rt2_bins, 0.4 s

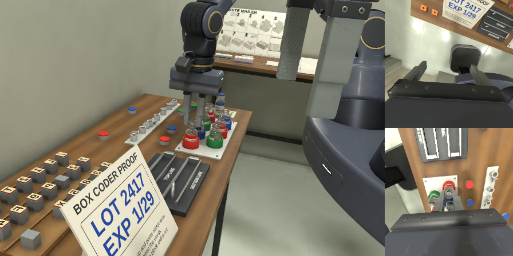R 428 -124 73, 0 0 -100, 97 -24 0, 18. L 329 292 282, 0 0 -100, 0 -100 0, 110. Camera 425 597 353, 0 -92 -38, -100 -4 9

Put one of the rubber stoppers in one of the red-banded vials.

0 129 128 126 128 128 128 219 128 128 128 128 128 128 0
